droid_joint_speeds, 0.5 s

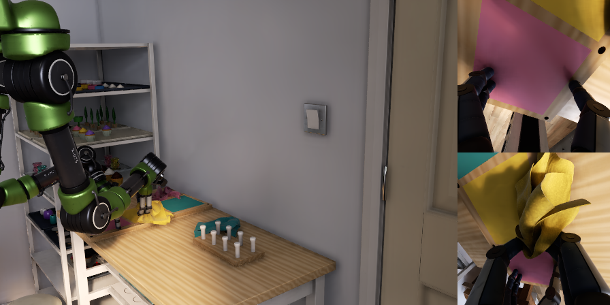R joints -32 11 93 45 -67 127, 479 146 834, 3 30 -95, -15 -94 -30, 0, tips 0 -8 146, 12 4 144, -12 5 147. L joints 8 -21 126 -141 93 -69, 350 185 811, 0 0 -100, 37 -93 0, 121, tips 0 68 146, 12 -70 145, -12 -70 145. Torso joints 600. Base. Camera -204 -1303 1383, 59 78 -21, 80 -60 -3

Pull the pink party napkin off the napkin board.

[-0.02, -0.02, 0.03, -0.01, 0.01, 0.02, 1.00, 0.000, 0.000, 0.000, 0.000, 0.000, 0.000, 0.000, 0.000, 0.000, 0.00, 0.00, 0.00, 0.00, 0.00, 0.00, 0.06, 0.000, 0.000, 0.000, 0.000, 0.000, 0.000, 0.000, 0.000, 0.000, 0.000, 0.000, 0.000, 0.000]
